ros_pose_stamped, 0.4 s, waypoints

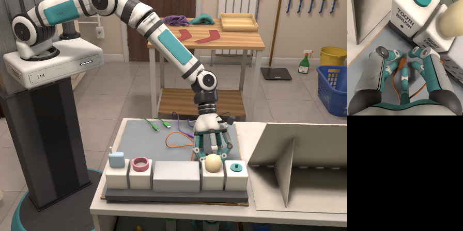R 780 214 889, 53 -33 -79, -76 -59 -26, 35, tips 0 -25 147, 24 -8 146, 15 20 147, -16 20 146, -27 -7 148. Base. Camera 1299 -414 1560, -64 56 -53, 67 75 0
pose: {position: {x: 0.7795, y: 0.2143, z: 0.8891}, orientation: {x: 0.830, y: -0.451, z: 0.327, w: 0.019}}
gripper: {position: 0.0351}
thumb: {thumb_x: 0.0000, thumb_y: -0.0254, thumb_z: 0.1466}
index: {index_x: 0.0241, index_y: -0.0080, index_z: 0.1465}
middle: {middle_x: 0.0148, middle_y: 0.0204, middle_z: 0.1466}
ring: {ring_x: -0.0161, ring_y: 0.0205, ring_z: 0.1464}
little: {little_x: -0.0267, little_y: -0.0069, little_z: 0.1477}
base: {forward: 0.0000, left: 0.0000, turn_left: 0.000}

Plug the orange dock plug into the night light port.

pose: {position: {x: 0.7777, y: 0.2143, z: 0.8850}, orientation: {x: 0.826, y: -0.458, z: 0.329, w: -0.003}}
gripper: {position: 0.0245}
thumb: {thumb_x: 0.0000, thumb_y: -0.0194, thumb_z: 0.1466}
index: {index_x: 0.0192, index_y: -0.0062, index_z: 0.1465}
middle: {middle_x: 0.0122, middle_y: 0.0169, middle_z: 0.1466}
ring: {ring_x: -0.0123, ring_y: 0.0161, ring_z: 0.1466}
little: {little_x: -0.0190, little_y: -0.0062, little_z: 0.1463}
base: {forward: 0.0000, left: 0.0001, turn_left: 0.000}
